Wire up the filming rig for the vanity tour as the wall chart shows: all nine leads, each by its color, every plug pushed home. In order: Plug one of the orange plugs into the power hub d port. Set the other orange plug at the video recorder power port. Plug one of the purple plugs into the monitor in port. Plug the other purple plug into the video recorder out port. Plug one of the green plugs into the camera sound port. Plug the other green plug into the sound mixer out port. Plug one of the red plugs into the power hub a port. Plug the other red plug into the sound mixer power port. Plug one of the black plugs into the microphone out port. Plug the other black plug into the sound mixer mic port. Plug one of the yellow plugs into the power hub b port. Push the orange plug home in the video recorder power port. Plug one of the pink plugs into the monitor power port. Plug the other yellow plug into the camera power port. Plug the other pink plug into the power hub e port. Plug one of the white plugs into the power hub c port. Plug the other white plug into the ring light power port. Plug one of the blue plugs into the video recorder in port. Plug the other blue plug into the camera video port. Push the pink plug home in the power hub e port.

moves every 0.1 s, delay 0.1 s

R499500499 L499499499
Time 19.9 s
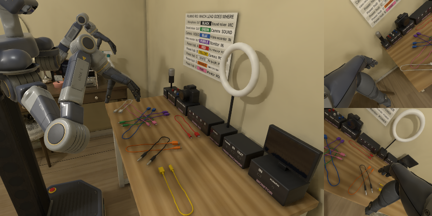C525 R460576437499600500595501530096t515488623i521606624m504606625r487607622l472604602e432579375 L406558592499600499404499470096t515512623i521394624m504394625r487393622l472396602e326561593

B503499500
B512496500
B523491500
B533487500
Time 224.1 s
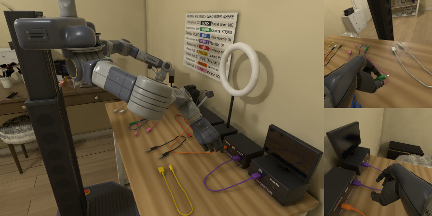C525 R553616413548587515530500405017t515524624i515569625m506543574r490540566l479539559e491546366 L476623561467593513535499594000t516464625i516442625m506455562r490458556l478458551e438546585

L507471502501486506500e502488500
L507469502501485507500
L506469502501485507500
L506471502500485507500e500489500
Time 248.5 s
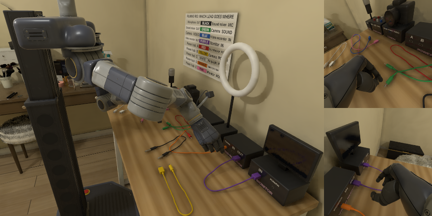C525 R553616413548587515530500405017t515524624i515569625m506543574r490540566l479539559e491546366 L497627489535594498499499400004t511467623i516439625m506456573r490460565l479461559e422610507

L493470511500516500500r500500501
L494472513500516500500
L493474515501516500500i500499500
L493476517501515500500
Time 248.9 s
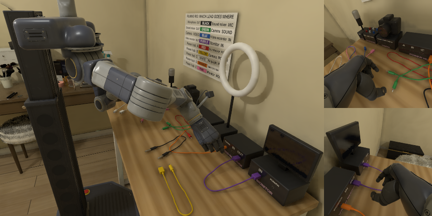C525 R553616413548587515530500405017t515524624i515569625m506543574r490540566l479539559e491546366 L494614494533594489474498404031t515485624i515421625m506457574r490460566l479461559e418612511

L493478518500515500500
L494484516500512499500
L495490511500508499500
L497495506
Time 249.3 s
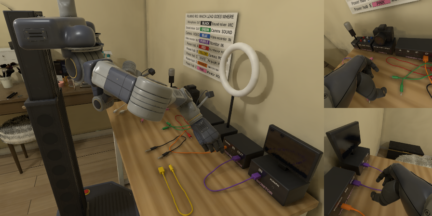C525 R553616413548587515530500405017t515524624i515569625m506543574r490540566l479539559e491546366 L492605501530594483455499411032t515486624i515421625m506457575r490460566l479461559e415612514

hold
hold
hold
L499499500
L500499500500501500500
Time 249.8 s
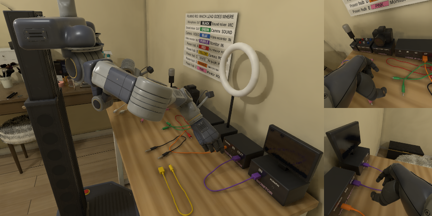C525 R553616413548587515530500405017t515524624i515569625m506543574r490540566l479539559e491546366 L492604501530594483454499411032t515486624i515421625m506457575r490460566l479461559e415612514

L501500499500502501500
L503500498499503502500
L506500498498504502500
L508499498498506502500e510498501
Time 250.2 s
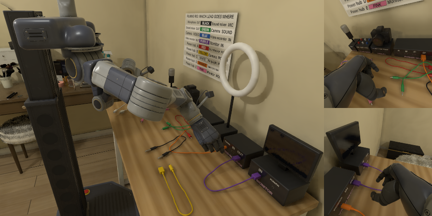C525 R553616413548587515530500405017t515524624i515569625m506543574r490540566l479539559e491546366 L493605500527594481450497413032t515486624i515421625m506457575r490460566l479461559e417612513

L509498497497507502500
L511497498497508503500e515497502
L513497498497509503500
L515495500497510503500e519496505
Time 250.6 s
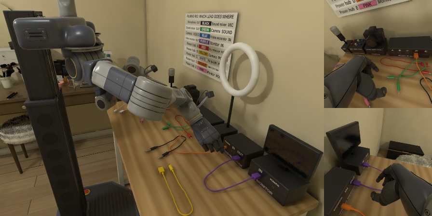C525 R553616413548587515530500405017t515524624i515569625m506543574r490540566l479539559e491546366 L498604499521594475441491420032t515486624i515421625m506457575r490460566l479461559e423611514

L516493502497512502500e521495509
L517492504497513501500e521494511
L517490506498514501500e521493513
L517488510499514501500e522491517
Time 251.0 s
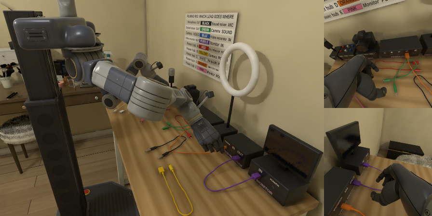C525 R553616413548587515530500405017t515524624i515569625m506543574r490540566l479539559e491546366 L505601499512594468428486433032t515486624i515421625m506457575r490460566l479461559e432608518

L516487514499515500500e521490522
L515486518499516500500e519489526
L513484523500516500500e517487530
L511483527501516499500e514485533
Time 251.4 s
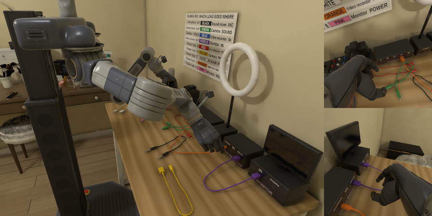C525 R553616413548587515530500405017t515524624i515569625m506543574r490540566l479539559e491546366 L512595506503594465414485452032t515486624i515421625m506457575r490460566l479461559e441603530

L507484531501516499500e509485537
L503484535502516499500e505484540
L499484539502515499500e500482542
L495485541502515499500e495481543
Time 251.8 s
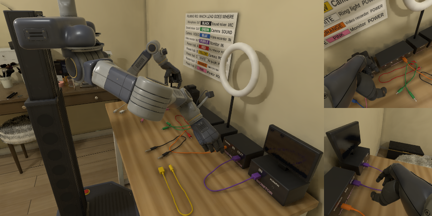C525 R553616413548587515530500405017t515524624i515569625m506543574r490540566l479539559e491546366 L515588520495595468404487474032t515486624i515421625m506457575r490460566l479461559e444595547

L490485543502514500500e489480544
L486485544502513500500e484478543
L482486545501513500500e478477541
L478487544501512500500e474477539
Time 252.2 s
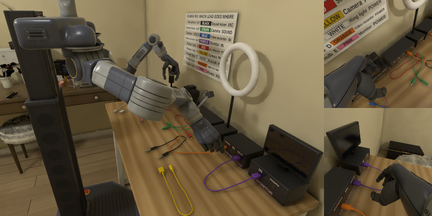C525 R553616413548587515530500405017t515524624i515569625m506543574r490540566l479539559e491546366 L510582540489596473401487495032t515486624i515421625m506457575r490460566l479461559e437586566

L474487543500511500500e470477536
L470487541499509500500e466476532
L468486539499508500500e464476527
L467487537498507500500e463476522
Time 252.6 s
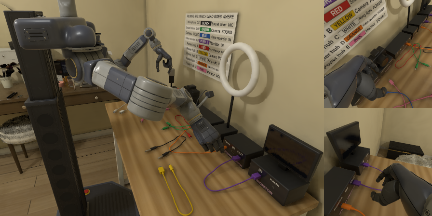C525 R553616413548587515530500405017t515524624i515569625m506543574r490540566l479539559e491546366 L498577559485596475401487510032t515486624i515421625m506457575r490460566l479461559e422576580

L467487533498506499500e462477518
L466487530498505499500e462478515
L467487527497504499500e463479511
L468487524497503498500e465480507
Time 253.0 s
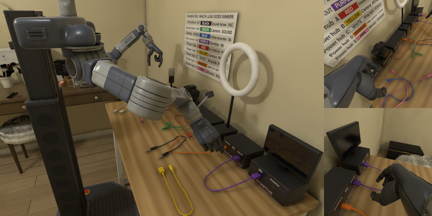C525 R553616413548587515530500405017t515524624i515569625m506543574r490540566l479539559e491546366 L484571574484595474402489519032t515486624i515421625m506457575r490460566l479461559e404566587

L470488521497502497500e467482504
L472489517497501498500e470484501
L474490514498501498500e474485500
L477491512498501498500e477487499
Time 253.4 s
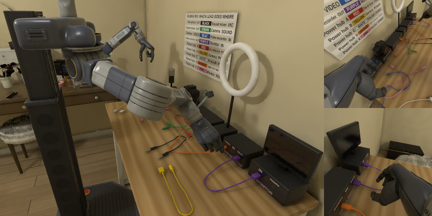C525 R553616413548587515530500405017t515524624i515569625m506543574r490540566l479539559e491546366 L471566582487594470403494522032t515486624i515421625m506457575r490460566l479461559e390559588

L481492510498500498500e481489498
L485492507498500498500e485490498
L488495505
L492496503500500499500e493496499
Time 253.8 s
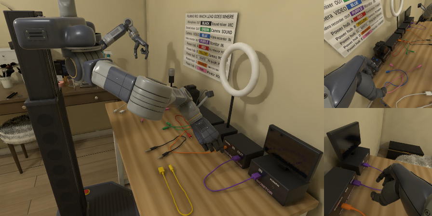C525 R553616413548587515530500405017t515524624i515569625m506543574r490540566l479539559e491546366 L464563587490594467403498523032t515486624i515421625m506457575r490460566l479461559e383555587

L495497501
hold
hold
hold
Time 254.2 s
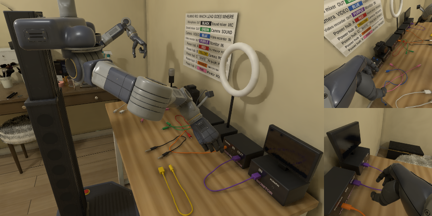C525 R553616413548587515530500405017t515524624i515569625m506543574r490540566l479539559e491546366 L462562587491594467403498523032t515486624i515421625m506457575r490460566l479461559e382554587

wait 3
L500500498
hold
L499499499
hold
R497498502t500497500i500503500
R492495510500498500500
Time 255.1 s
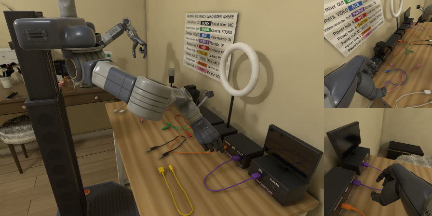C525 R553616413548587515530500405017t515524624i515569625m506543574r490540566l479539559e491546366 L462562587491594467403498523032t515486624i515421625m506457575r490460566l479461559e382554587

R486492520500496500500
R479489529500494499500
R475487535501493499500
R474488538501493499500e517492522
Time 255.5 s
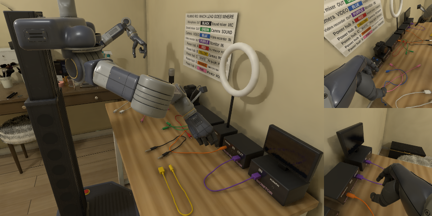C525 R546612424547586519537500407021t515521624i515572625m506544574r490540566l479539559e495545370 L462562587491594467403498523032t515486624i515421625m506457575r490460566l479461559e382554587

R474491539500493499500e522486530
R475492540500493499500e523483535
R476492540501493500500e522481540
R477494540501493500500e518485541
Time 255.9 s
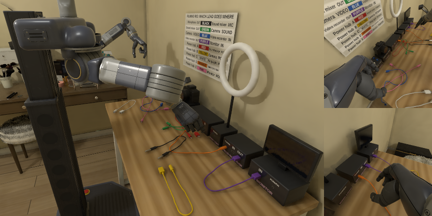C525 R535608442546585524547500411022t515521624i515572625m506544574r490540566l479539559e505538386 L462562587491594467403498523032t515486624i515421625m506457575r490460566l479461559e382554587

R478497540501493499500e516489544
R479499541501492500500e512493544
R481499543501491501500 Le501500501
R481500544501490501500
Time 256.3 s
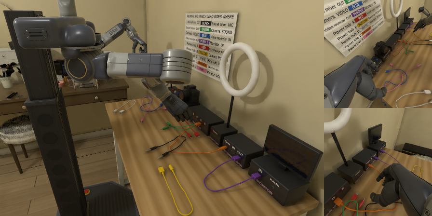C525 R526607460543585530557501418022t515521624i515572625m506544574r490540566l479539559e511535405 L462562587491594467403499523032t515486624i515421625m506457575r490460566l479461559e382554587

R481501543502490501500e504509535
R481503542502490501500
R482503542502491501500
R482504542502491501500
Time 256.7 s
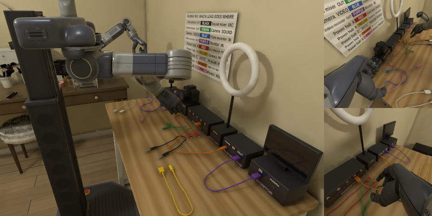C525 R517608481537585538568503427022t515521624i515572625m506544574r490540566l479539559e512539421 L462562587491594467403498523032t515486624i515421625m506457575r490460566l479461559e382554587

R482504542501490501500
R482504543501490501500
R483504543502490501500
R484504542502490501500e492509528
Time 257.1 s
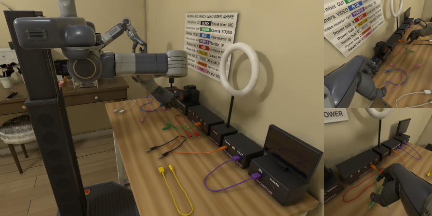C525 R510610500530585544578505437022t515521624i515572625m506544574r490540566l479539559e509541436 L462562587491594467403498523032t515486624i515421625m506457575r490460566l479461559e382554587

R485505543502490501500
R485506544502490501500
R486506543502491501500
R487507541501492501500
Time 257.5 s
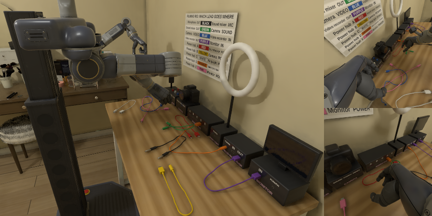C525 R503613521521584550586508450022t515521624i515572625m506544574r490540566l479539559e504544449 L462562587491594467403498523032t515486624i515421625m506457575r490460566l479461559e382554587

R489509541500492501500
R492513541499493501500
R495517541499493500500
R497519542499493500500
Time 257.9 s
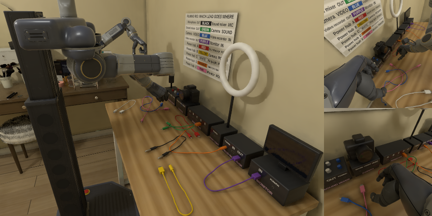C525 R499618540514585551591509460022t515521624i515572625m506544574r490540566l479539559e496548462 L462562587491594467403498523032t515486624i515421625m506457575r490460566l479461559e382554587

R499520542499494501500
R500519538500494501500
R501518532500495500500
R502514525500496500500
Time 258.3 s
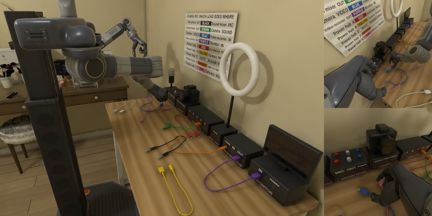C525 R499627558508586550595509469022t515521624i515572625m506544574r490540566l479539559e485554473 L462562587491594467403498523032t515486624i515421625m506457575r490460566l479461559e382554587

R501510517500497500500
R501504508
R500500501500500500500
hold
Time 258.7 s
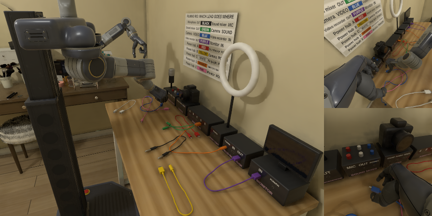C525 R499631565507586550596509472022t515521624i515572625m506544574r490540566l479539559e479557476 L462562587491594467403498523032t515486624i515421625m506457575r490460566l479461559e382554587

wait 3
R500499498
hold
hold
R499502498500500499500
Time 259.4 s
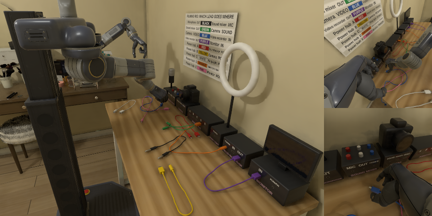C525 R499631565507586550595509472022t515521624i515572625m506544574r490540566l479539559e480557476 L462562587491594467403498523032t515486624i515421625m506457575r490460566l479461559e382554587

R498507498
R498512499500501498500
R498514499499502497500
R498512499
